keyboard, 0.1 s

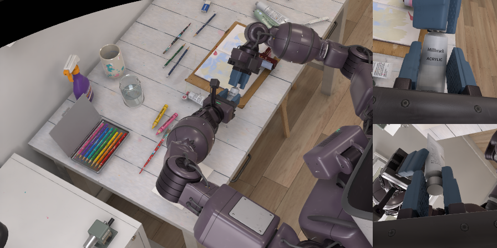R 11 1498 1205, -41 59 -69, 75 65 11, 20. L -12 1514 1162, 51 33 79, 84 0 -54, 35. Camera 1683, -8 81 57, 99 10 0

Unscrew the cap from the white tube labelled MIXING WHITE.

R> i2 q4 j4 z14 L> x5
